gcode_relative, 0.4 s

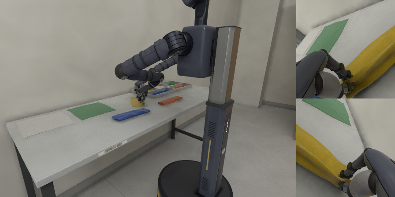R 572 12 842, 7 12 -99, 48 87 14, 0, tips 15 36 125, 23 49 125, 8 50 126, -10 43 56, -22 42 51. L 412 133 839, 10 9 -99, -70 -70 -14, 0, tips 14 -36 125, 24 -51 126, 9 -51 127, -10 -43 56, -22 -41 51. Base. Camera -443 955 1211, 66 -69 -29, -72 -69 0

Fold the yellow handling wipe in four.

T1 G91 G1 X-7.6 Y-8.2 Z-10.3 A0.0 B0.0 C1.6 S0.2
T2 G91 G1 X-11.4 Y-12.7 Z-9.9 A0.3 B-0.4 C1.8 S0.3
